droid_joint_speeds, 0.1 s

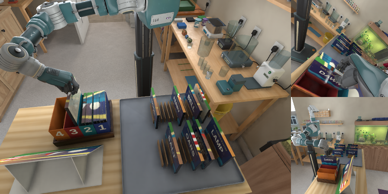R joints 121 103 -119 80 -59 95 83, 317 -529 271, 1 3 -100, 22 98 3, 9, tips 15 34 124, 24 58 125, 6 58 125, -10 43 56, -22 42 51. Torso joints 847. Base. Camera 856 -415 757, -60 27 -76, 40 92 1

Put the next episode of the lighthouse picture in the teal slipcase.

[0.06, 0.06, -0.02, 0.18, -0.02, -0.07, 0.11, 1.00, 0.000, -0.016, 0.003, 0.000, 0.000, 0.000, 0.000, 0.000, 0.000, 0.000, 0.000, 0.000, 0.000, 0.000, 0.000, -0.001, 0.000, 0.000, 0.00]
